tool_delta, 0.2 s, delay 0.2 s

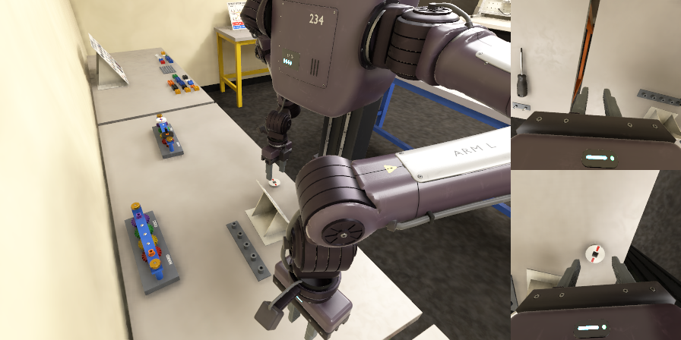R 77 643 840, 0 100 0, 71 0 70, 59. L 80 488 226, 0 100 0, -60 0 80, 28. Base. Camera 699, 0 60 80, 100 0 0

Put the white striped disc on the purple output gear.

R499499504500500500500 L501501500500500500500 B500500500
